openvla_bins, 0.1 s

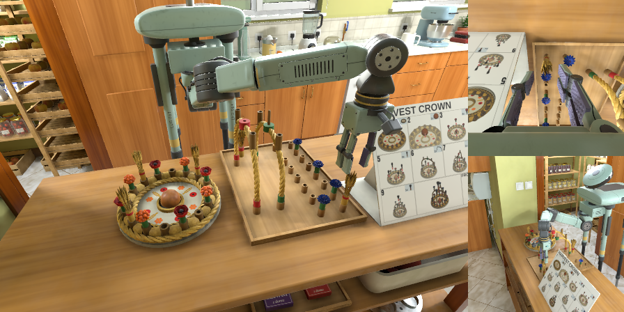R 294 13 613, 4 84 54, -97 15 -17, 44. Base. Camera 522, -4 -84 -54

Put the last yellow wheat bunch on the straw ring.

128 133 130 128 128 128 93 128 128 128
